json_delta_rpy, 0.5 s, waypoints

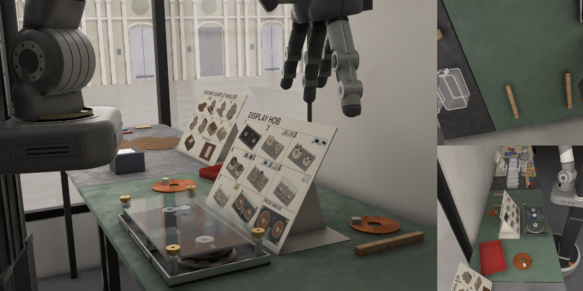R 495 -230 1218, 0 0 -100, 0 100 0, 152, tips 0 -93 176, 30 125 157, 0 90 178, -30 125 157. Base. Camera 242 -949 1292, 12 97 -19, 99 -13 -4

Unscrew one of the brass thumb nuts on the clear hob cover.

{"arm": {"position": {"x": -0.4, "y": 0.0, "z": 0.3}, "thumb": {"thumb_x": 0.0, "thumb_y": 0.3, "thumb_z": 0.1}, "index": {"index_x": 0.0, "index_y": 0.1, "index_z": -0.1}, "ring": {"ring_x": 0.0, "ring_y": 0.1, "ring_z": -0.1}}, "base": {"forward": -75.2, "left": -2.1, "turn_left": 3.2}}
